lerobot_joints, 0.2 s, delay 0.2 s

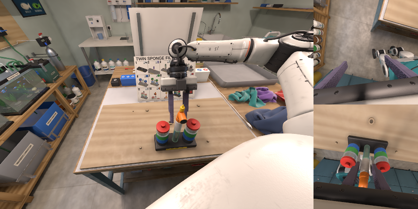R joints 107 57 -107 102 -54 97 67, 340 -249 1027, -46 20 -86, -39 -92 0, 42. L joints 28 101 9 137 -54 106 -130, 231 335 1129, 0 0 -100, 0 -100 0, 128. Torso joints 402. Base. Head -29 44. Camera 142 -39 1375, 63 -34 -70, -48 -88 0
{"right_j1.pos": 106.7, "right_j2.pos": 57.0, "right_j3.pos": -107.3, "right_j4.pos": 102.3, "right_j5.pos": -54.2, "right_j6.pos": 97.2, "right_j7.pos": 67.1, "right_grip.pos": 33, "left_j1.pos": 27.8, "left_j2.pos": 101.4, "left_j3.pos": 9.3, "left_j4.pos": 137.2, "left_j5.pos": -54.3, "left_j6.pos": 106.2, "left_j7.pos": -129.5, "left_grip.pos": 100, "t1.pos": 402.2, "forward.pos": 0.0, "left.pos": 0.0, "turn_left.pos": 0.0, "pan.pos": -28.7, "tilt.pos": 44.1}

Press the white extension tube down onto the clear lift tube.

{"right_j1.pos": 107.6, "right_j2.pos": 49.9, "right_j3.pos": -105.0, "right_j4.pos": 82.9, "right_j5.pos": -53.7, "right_j6.pos": 106.8, "right_j7.pos": 58.3, "right_grip.pos": 64, "left_j1.pos": 27.8, "left_j2.pos": 101.4, "left_j3.pos": 9.3, "left_j4.pos": 137.2, "left_j5.pos": -54.4, "left_j6.pos": 106.3, "left_j7.pos": -129.5, "left_grip.pos": 100, "t1.pos": 402.2, "forward.pos": 0.0, "left.pos": 0.0, "turn_left.pos": 0.0, "pan.pos": -28.7, "tilt.pos": 44.1}
